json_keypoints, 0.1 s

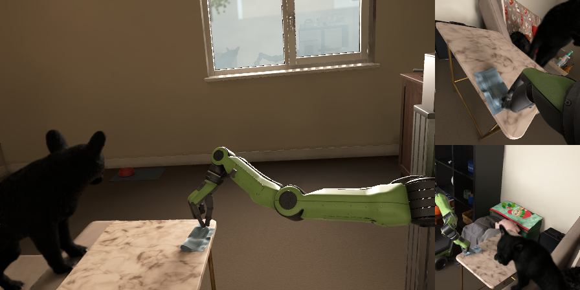R -109 -777 627, 15 6 -99, 49 -87 2, 0, tips 15 39 125, 16 53 126, 6 45 63, -10 43 56. Camera 953 -524 1221, -94 -16 -29, -14 99 -10
{"arm": {"points": [-126.5, -784.4, 745.0, -113.9, -768.1, 626.4, -104.2, -785.5, 626.7], "thumb": [14.9, 38.7, 125.1], "index": [16.3, 52.8, 125.9], "middle": [6.1, 44.9, 62.7], "ring": [-10.1, 43.0, 55.6]}}

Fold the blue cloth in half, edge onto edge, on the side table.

{"arm": {"points": [-128.4, -783.9, 740.4, -115.1, -767.6, 621.9, -105.2, -785.4, 622.3], "thumb": [16.0, 52.0, 120.8], "index": [18.3, 40.0, 121.3], "middle": [6.1, 44.9, 62.6], "ring": [-10.1, 43.0, 55.5]}}
